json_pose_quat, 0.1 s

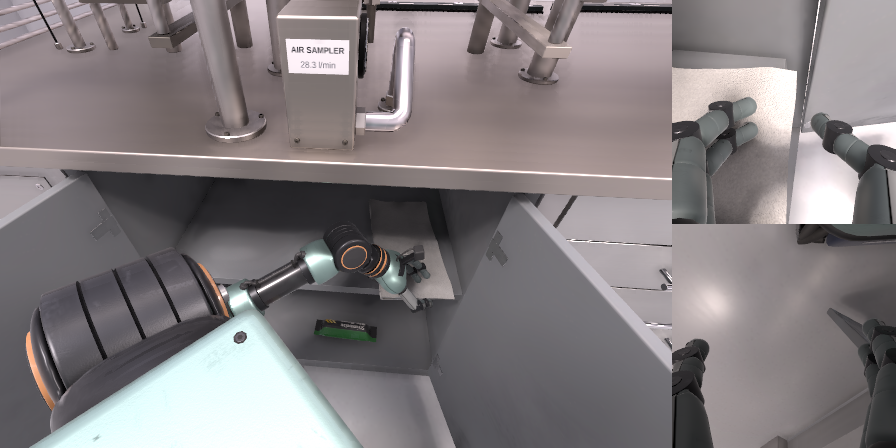R 328 -237 348, 0 0 -100, 0 100 0, 126, tips 0 -75 146, 12 74 147, -12 74 147. L 506 251 436, 61 -39 -69, -61 -78 -11, 45, tips 0 32 145, 12 -31 147, -12 -30 146. Head 50 44. Camera 104 63 1021, 46 55 -70, 76 -64 0
{"right": {"position": [0.328, -0.237, 0.348], "rotation": [0.001, 0.000, -1.000, 0.000], "gripper": 0.126, "thumb": [0.000, -0.075, 0.146], "index": [0.012, 0.074, 0.147], "middle": [-0.012, 0.074, 0.147]}, "left": {"position": [0.506, 0.251, 0.436], "rotation": [0.081, 0.862, -0.319, 0.385], "gripper": 0.045, "thumb": [0.000, 0.032, 0.145], "index": [0.012, -0.031, 0.147], "middle": [-0.012, -0.030, 0.146]}, "head": [0.870, 0.769]}

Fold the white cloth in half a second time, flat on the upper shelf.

{"right": {"position": [0.328, -0.238, 0.348]}, "left": {"position": [0.505, 0.249, 0.432], "rotation": [0.006, 0.843, -0.348, 0.411], "thumb": [0.000, 0.032, 0.146], "index": [0.012, -0.032, 0.146], "middle": [-0.012, -0.031, 0.146]}}
